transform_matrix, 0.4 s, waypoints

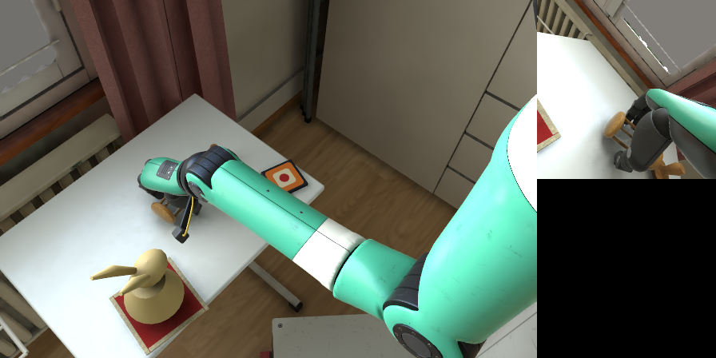R 438 -352 687, -6 -21 -98, 83 -56 7, 58, tips 21 17 153, 30 96 155, 5 95 155. Camera 277 177 1525, -3 -56 -83, -100 5 0
matrix: 0.558 0.828 -0.061 0.438 0.803 -0.557 -0.212 -0.352 -0.209 0.070 -0.975 0.687; gripper: 0.058; thumb: 0.021 0.017 0.153; index: 0.030 0.096 0.155; middle: 0.005 0.095 0.155

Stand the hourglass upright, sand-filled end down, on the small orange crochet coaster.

matrix: 0.558 0.828 -0.060 0.438 0.803 -0.557 -0.214 -0.352 -0.210 0.071 -0.975 0.687; gripper: 0.044; thumb: 0.021 0.024 0.153; index: 0.030 0.088 0.155; middle: 0.005 0.085 0.155
